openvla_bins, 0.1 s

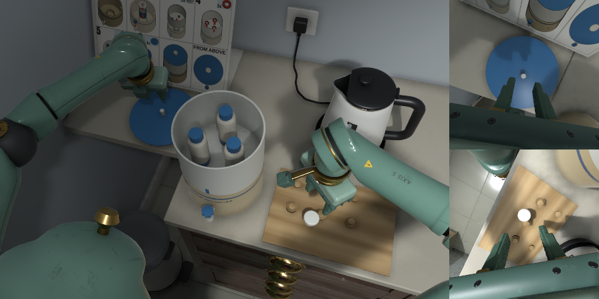R 196 100 821, 6 51 86, -46 -75 48, 50. L -181 -142 1028, 9 27 96, 99 9 -12, 31. Camera 919, -6 -50 -86

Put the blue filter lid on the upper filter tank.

129 135 140 128 128 128 116 129 132 136 128 128 128 72
